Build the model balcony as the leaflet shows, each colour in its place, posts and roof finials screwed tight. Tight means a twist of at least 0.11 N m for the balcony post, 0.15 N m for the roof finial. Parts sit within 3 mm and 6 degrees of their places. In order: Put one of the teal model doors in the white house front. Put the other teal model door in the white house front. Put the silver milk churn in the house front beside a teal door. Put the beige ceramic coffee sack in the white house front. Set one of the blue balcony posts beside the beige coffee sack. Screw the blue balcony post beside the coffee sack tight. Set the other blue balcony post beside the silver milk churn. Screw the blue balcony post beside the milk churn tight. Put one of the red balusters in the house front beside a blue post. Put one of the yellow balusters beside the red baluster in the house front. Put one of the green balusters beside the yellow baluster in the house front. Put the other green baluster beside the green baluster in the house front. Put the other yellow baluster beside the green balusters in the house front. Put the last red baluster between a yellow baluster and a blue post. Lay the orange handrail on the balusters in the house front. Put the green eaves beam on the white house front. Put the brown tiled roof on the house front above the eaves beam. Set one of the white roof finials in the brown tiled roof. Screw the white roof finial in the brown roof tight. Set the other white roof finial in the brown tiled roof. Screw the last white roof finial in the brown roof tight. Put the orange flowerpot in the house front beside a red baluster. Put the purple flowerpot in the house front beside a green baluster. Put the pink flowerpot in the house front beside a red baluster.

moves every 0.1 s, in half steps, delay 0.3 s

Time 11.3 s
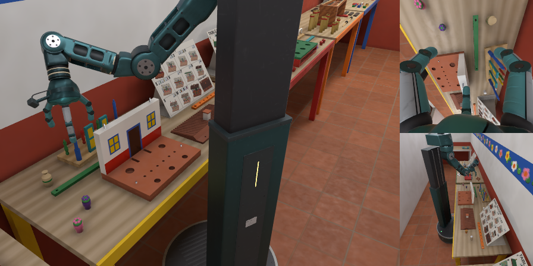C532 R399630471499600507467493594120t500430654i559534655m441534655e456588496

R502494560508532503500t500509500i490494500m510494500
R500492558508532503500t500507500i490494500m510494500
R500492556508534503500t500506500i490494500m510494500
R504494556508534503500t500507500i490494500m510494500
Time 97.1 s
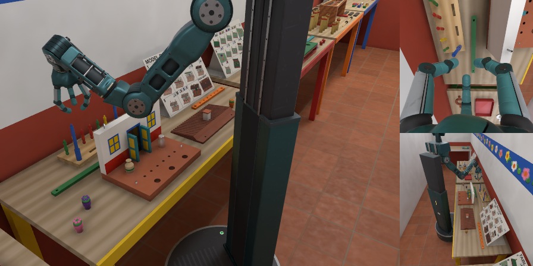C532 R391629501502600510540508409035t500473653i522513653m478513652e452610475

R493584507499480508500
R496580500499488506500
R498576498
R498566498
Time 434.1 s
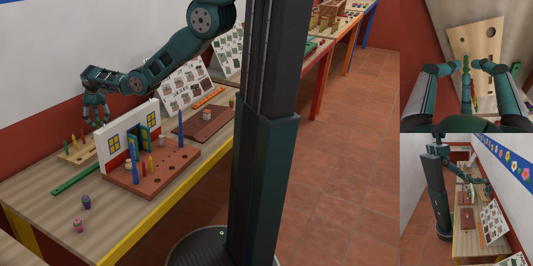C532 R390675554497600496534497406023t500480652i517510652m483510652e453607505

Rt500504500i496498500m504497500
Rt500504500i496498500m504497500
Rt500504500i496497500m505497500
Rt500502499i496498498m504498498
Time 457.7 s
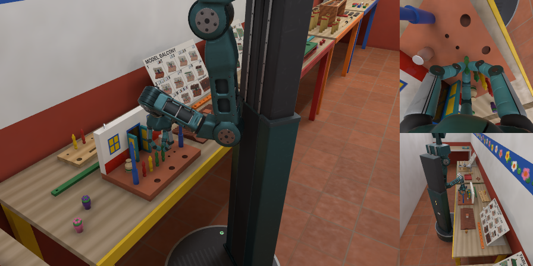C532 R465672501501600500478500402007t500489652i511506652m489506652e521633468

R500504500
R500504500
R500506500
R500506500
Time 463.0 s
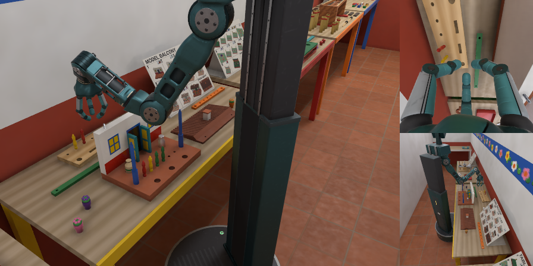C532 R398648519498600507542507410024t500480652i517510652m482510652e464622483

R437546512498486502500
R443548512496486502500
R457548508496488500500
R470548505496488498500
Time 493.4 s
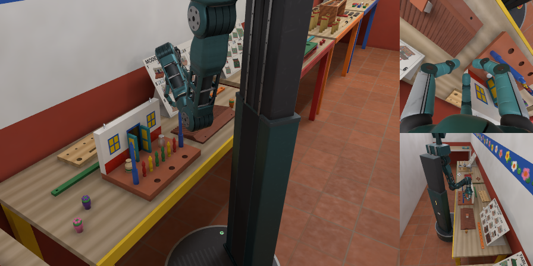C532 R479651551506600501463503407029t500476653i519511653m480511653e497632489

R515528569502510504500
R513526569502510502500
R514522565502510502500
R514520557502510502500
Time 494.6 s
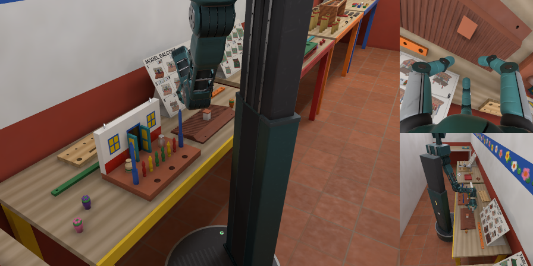C532 R491667587500600499444499417054t500465653i531518653m469518653e496624511

B499500503
B495500513
B490500528
B485499543
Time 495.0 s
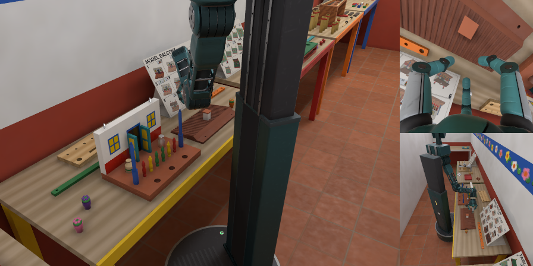C532 R491667587500600500443500418054t500465653i531518653m469518653e496624511

R502500500 B481499554
R500500500500498500500 B478499562
B476498568
B475498573
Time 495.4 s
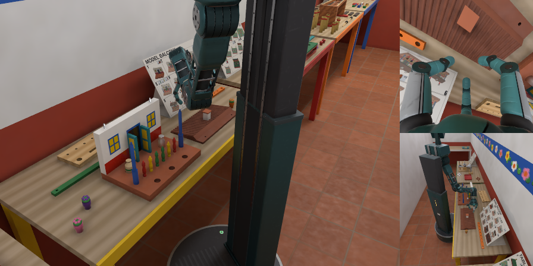C532 R487667586500600500448500414054t500465653i531518653m469518653e498624510

B475498571
B476498568
B478499562
B481499553
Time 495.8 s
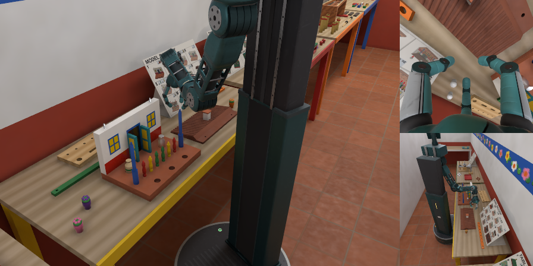C532 R474667580500600500470500405054t500465653i531518653m469518653e501624508

B484499543
B489499530
R500500500 B495500515
R502500500500502500500 B496500504
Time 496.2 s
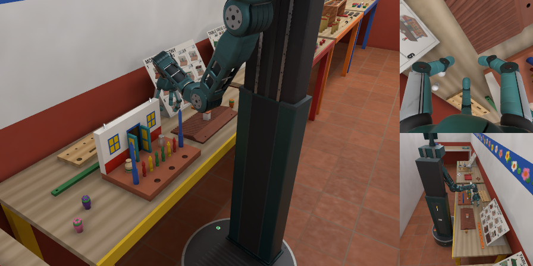C532 R466667574500600500486500401054t500465653i531518653m469518653e505624507

B490500500
B479500499
B468500499
B458500498
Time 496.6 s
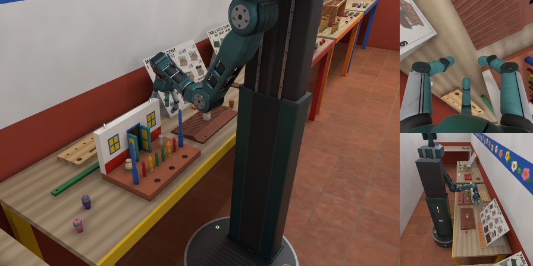C532 R462667571500600500494500400054t500465653i531518653m469518653e506624508

B450500498
B444500498
B439500499
B435500499
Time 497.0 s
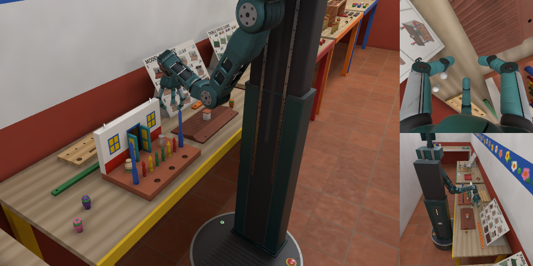C532 R471667581500600500493500400054t500465653i531518653m469518653e515624518

B433500499
B433500499
B435500499
B439500499
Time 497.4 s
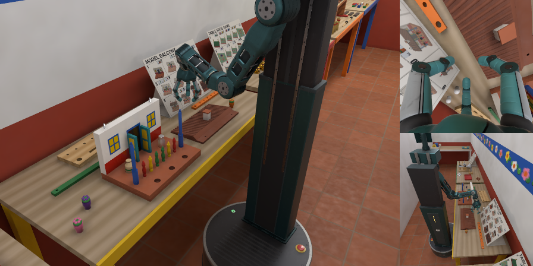C532 R488667601500600500493500400054t500465653i531518653m469518653e531624538

B445500499
B451500499
B459500499
R498500498 B469500500
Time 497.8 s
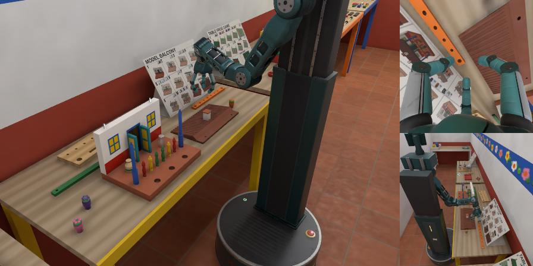C532 R506667624500600500493500400054t500465653i531518653m469518653e549624560

B480500500
B490500500
hold
hold
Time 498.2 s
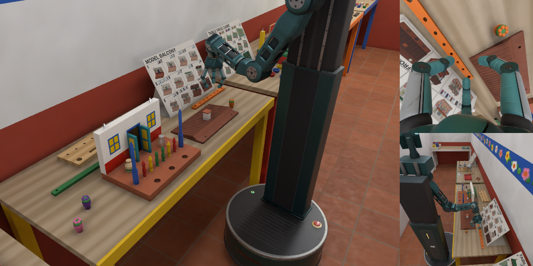C532 R518667638500600499492499400054t500465653i531518653m469518653e561624574

hold
hold
hold
R498504504
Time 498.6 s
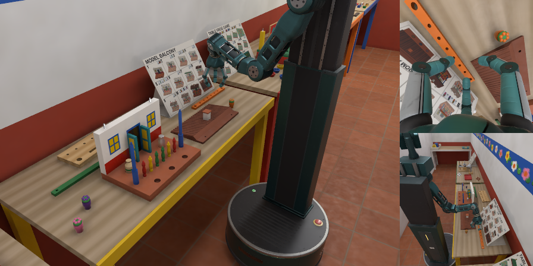C532 R519667640500600500492500400054t500465653i531518653m469518653e563624576

R493510509
R489516513
R488522519
R486530525
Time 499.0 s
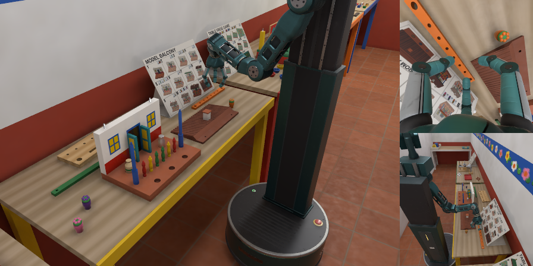C532 R519667640500600500492500400054t500465653i531518653m469518653e563624576

R483536530
R481538534
R479538536
R483542530502498500500
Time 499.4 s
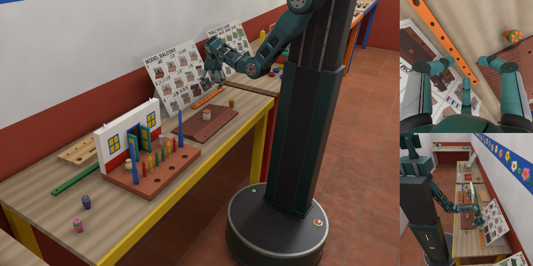C532 R517672644500600499492499400054t500465653i531518653m469518653e560622579

R488546521
R495542511
R498534502500500502500
R500526498
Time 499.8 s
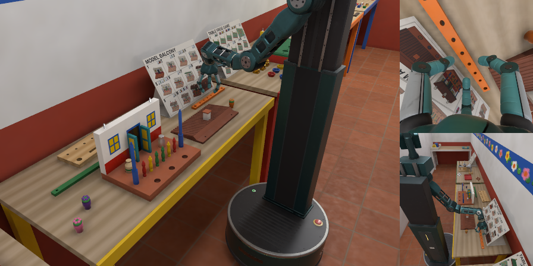C532 R513680651501600499492499400054t500465653i531518653m469518653e555617586

R500518498
R500510500
hold
hold
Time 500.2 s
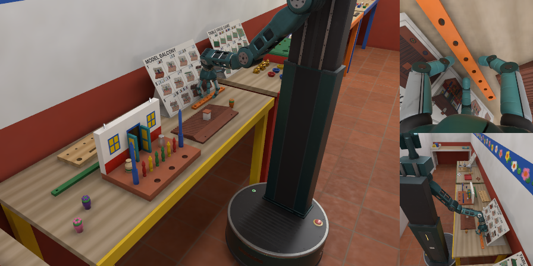C532 R512689653500600499493499400054t500465653i531518653m469518653e553614588

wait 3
R500502498
R500504498
R502504498
hold
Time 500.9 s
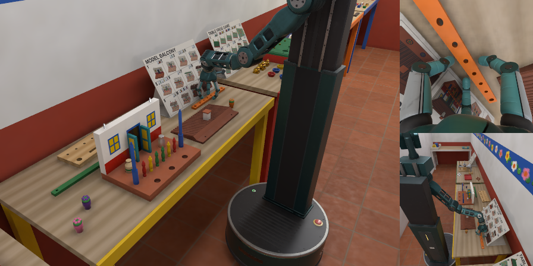C532 R512690653500600500493500400054t500465653i531518653m469518653e553614588

Ri501500500m499500500
hold
Rt500499500
Rt500503500i498499500m502499500
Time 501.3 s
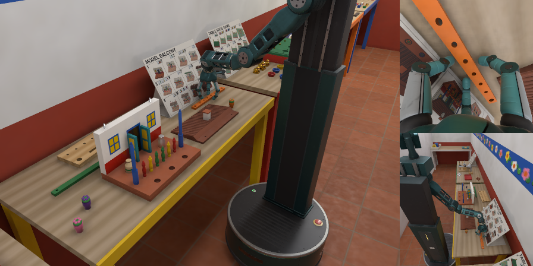C532 R512691652500600500493500400054t500465653i530518652m469518653e553614588

Rt500506500i493496500m507496500
R500502498i491495500m509495500
Rt500506500i496497500m505497500
Rt500506500i496498500m504498500
Rt500510496i488493495m512493495
Rt500518491i476486487m523487487
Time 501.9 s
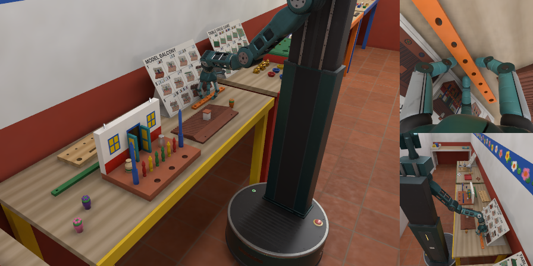C532 R512691652500600500493500400041t500470653i524514653m476514653e553614588

Rt500518491i475485486m524486486
Rt500513494i477487487m517490490
Rt500509496m514492492
Rt500507497i477487488m512493493
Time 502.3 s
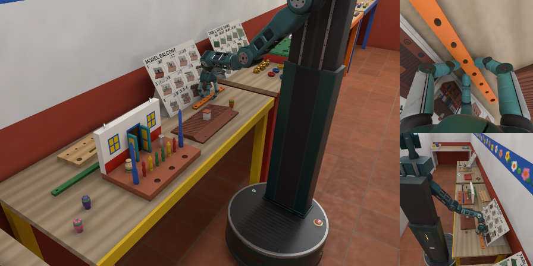C532 R512691652500600500493500400029t500478650i523513652m482510650e553614588

Rt500505498i479488490m510494495
R502494500m509495495e502494498
R500480500t500505498i480489491e502480498
R500462500t500504498e500468498
R500450500i481489491m508495496e502462498
R500448500e502460498
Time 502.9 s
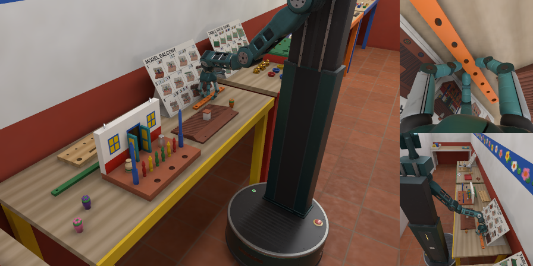C532 R512691652500600499493499400026t500482649i525514652m485508649e553613588

R500454500e500460500
R500460500e500460500
R500460500e500460500
R500458500e500460500
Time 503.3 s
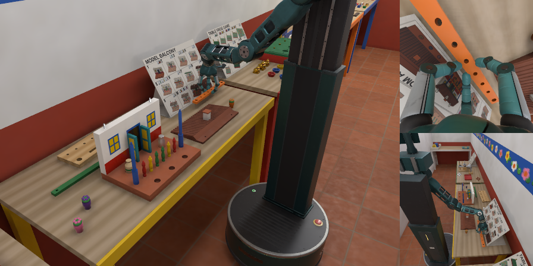C532 R512681652500600500493500400026t500481649i525514652m485508649e554606588

R500460500e500460500
R500462500e500460500
R500462500e500460500
R500470500e498458502
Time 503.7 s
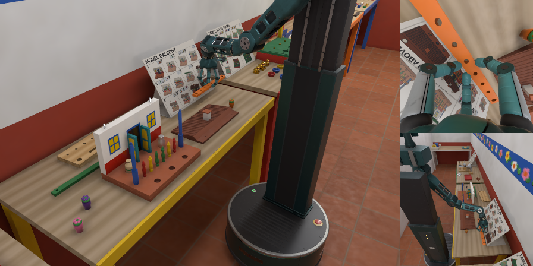C532 R512672652500600500493500400026t500481649i525514652m485508649e554597588

R500484500e496466504
hold
hold
hold
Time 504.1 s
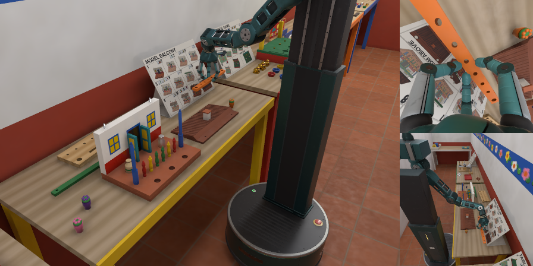C532 R512664652500600500493500400026t500481649i525514652m485508649e553588588

hold
R504496496500500498500i482489492m507496496
R509494489500500496500
R512490483497502494500
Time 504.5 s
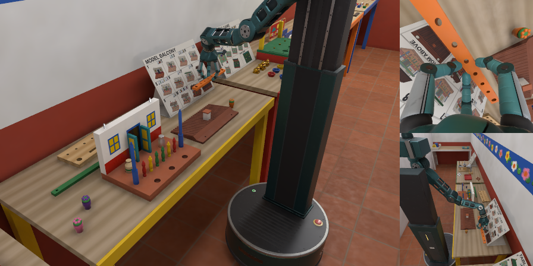C532 R512664652500600500493500400026t500481649i525514652m485508649e553586588

R518486476495502492500
R525482469495500492500t500503499
R530482463495500494500
R532478461498502496500
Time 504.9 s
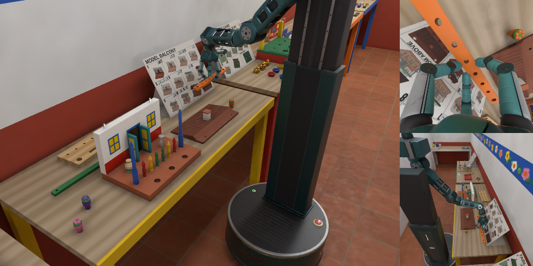C532 R513662650503600499492499400026t500481649i525514652m485508649e554588586

R534474458
R536474456
R538474454500500502500m506496497
R536472456i483490493
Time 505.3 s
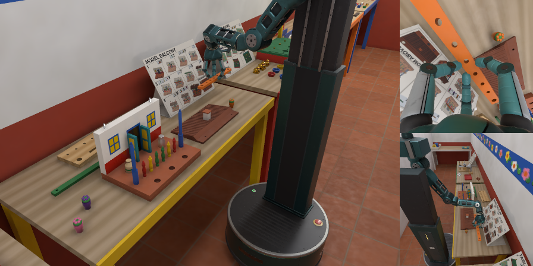C532 R519659644506600496492497400026t500481649i525514652m485508649e560594579

R536470458500502500500t500503499
R536470456
R536474454498502500500m506497497
R536474456498502500500t500502499i484490493m505497497
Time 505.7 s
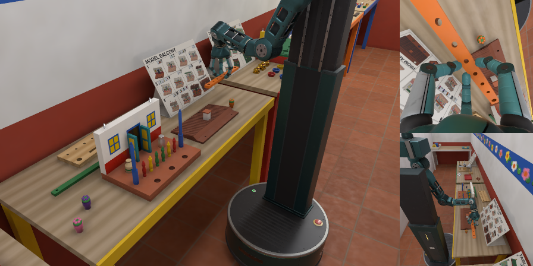C532 R527653634506600497491497400026t500481649i525514652m485508649e569601570

R536472458498502498500
R536472456i484491493m504497498
R536472456498502498500
R534474458
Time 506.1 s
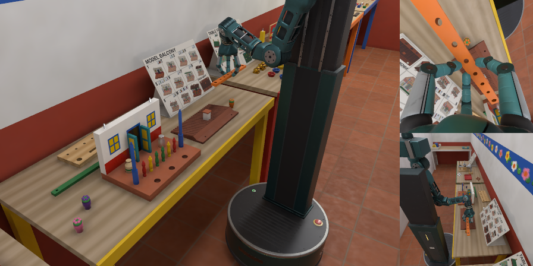C532 R535646623505600497490497401026t500481649i525514653m485508649e576604562

R530476463
R525482469
R522486476
R516490482
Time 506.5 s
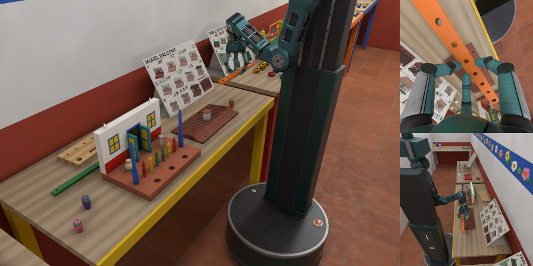C532 R543640614506600496489497401026t500481649i525514653m485508649e582606555

R511492489
R505496493
hold
hold
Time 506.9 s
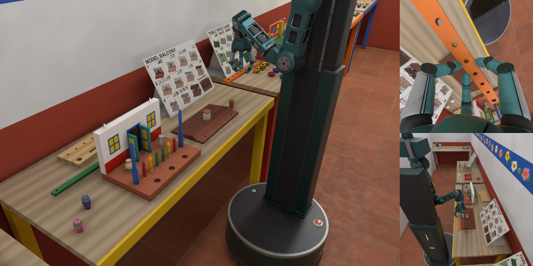C532 R548637608506600496489497401026t500481649i525514653m485508649e586606552

hold
B504500499
B511500500
B519500500
B527500501
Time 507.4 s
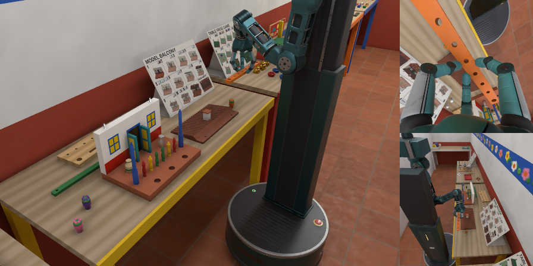C532 R549636607506600496489496401026t500481649i525514653m485508649e586607551

R495500494 B535500501
R496500496502500500500 B541500502
R498500496 B547500502
B553500502
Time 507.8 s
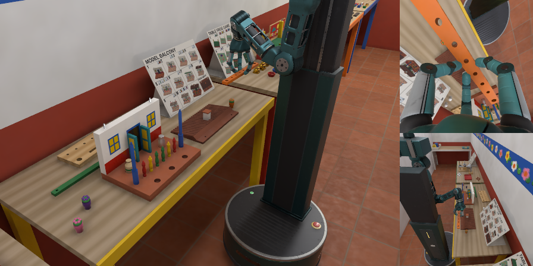C532 R544636602506600495488496401026t500481649i525514653m485508649e581607545

B558500502
B562500502
B566500502
B569500502
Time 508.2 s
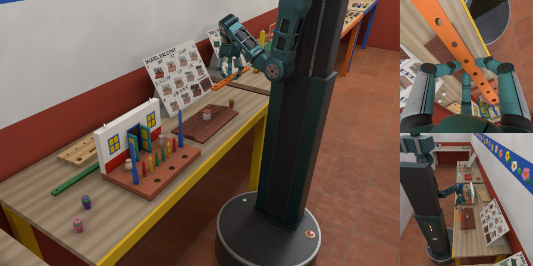C532 R533636588506600496489497401026t500481649i525514653m485508649e569607529

B570500502
B571500502
B571500503
B570500503
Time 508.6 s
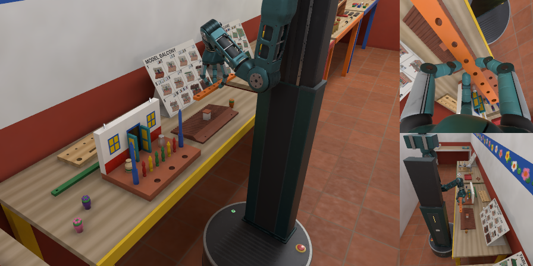C532 R512636563506600496489497401026t500481649i525514653m485508649e551607507

B567500502
B566500502
B562500502
B557500502
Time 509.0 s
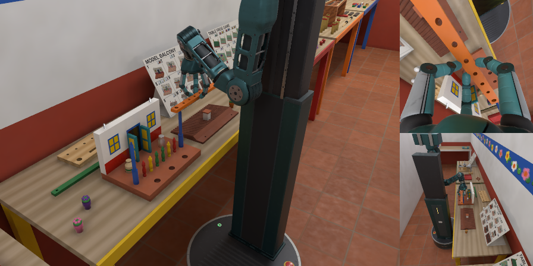C532 R492636539506600496490497401026t500481649i525514653m485508649e531607483

B551500501
B546500501
B540500501
B532500501
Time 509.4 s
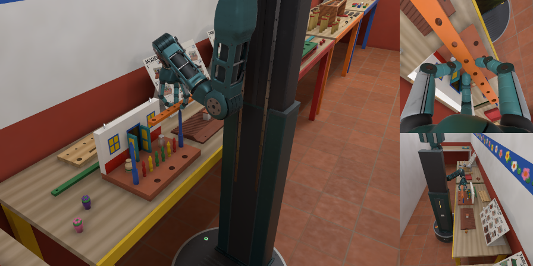C532 R475636517506600497491497400026t500481649i525514653m485508649e514607462

B525500501
B518500501
B510500500
hold
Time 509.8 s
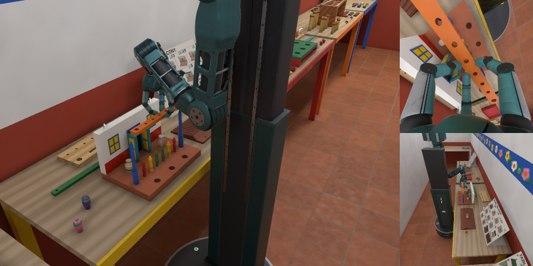C532 R465636504506600497491497400026t500481649i525514653m485508649e503607448

hold
B500500500
R500504500
R498510496
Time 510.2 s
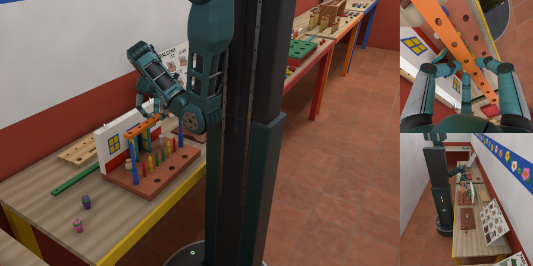C532 R460636499506600497491497400026t500481649i525514653m485508649e500607444

R497512494
R498510498
R500510500
R500512500500500498500
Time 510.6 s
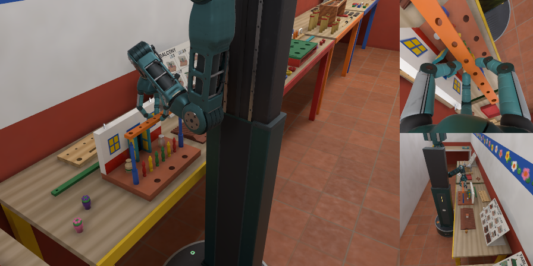C532 R461637499506600496491497400026t500481649i525514653m485508649e500607443

R500510500
R498508500
R500508500
R502508500
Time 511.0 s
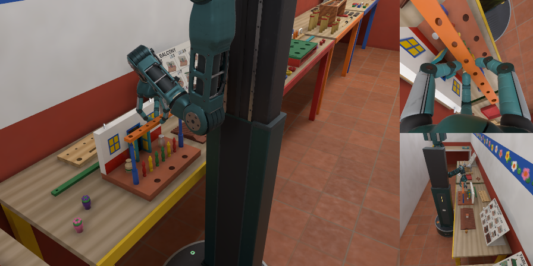C532 R460640499507600496491497400026t500481649i525514653m485508649e501607443

R502508500
R500508498
R500506498
hold
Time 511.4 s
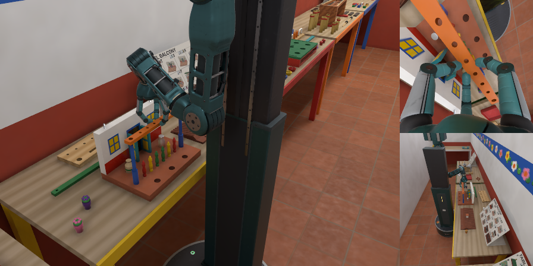C532 R460642499507600496491497400026t500481649i525514653m485508649e501607443

hold
R498500500
R498502502502498500500
R498502502
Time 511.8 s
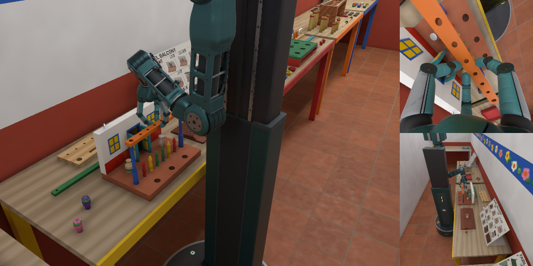C532 R460643498507600496491497400026t500481649i525514653m485508649e502607442

R500504500
hold
hold
hold
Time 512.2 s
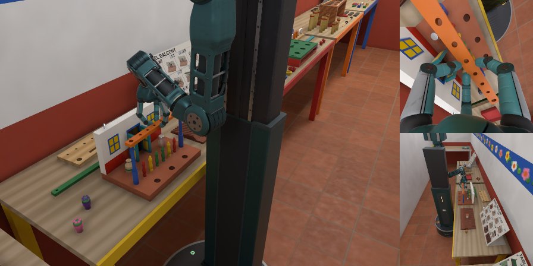C532 R460643499507600497492498400026t500481649i525514653m485508649e502607442

R500498498
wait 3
R500500498
hold
hold
R500502500
R500504500
